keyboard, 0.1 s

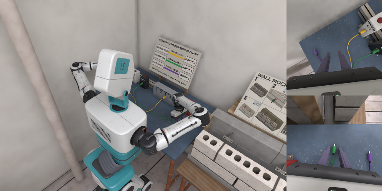R 284 1115 919, 17 96 -23, -80 0 -59, 35. L -209 1014 1324, -12 96 27, 91 0 41, 34. Base. Camera 1130, 0 66 75, 100 0 0

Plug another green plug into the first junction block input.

L> a17 s4 q3
